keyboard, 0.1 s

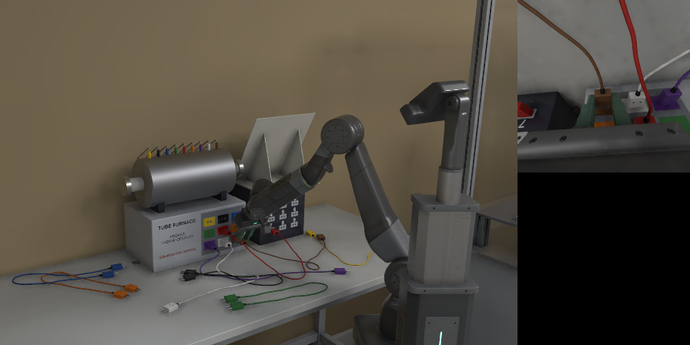R -47 719 1833, -30 86 41, -82 -1 -58, 24. Base. Camera 781, 0 25 97, 100 -1 0

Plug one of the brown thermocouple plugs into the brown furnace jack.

> a1 w2 x24
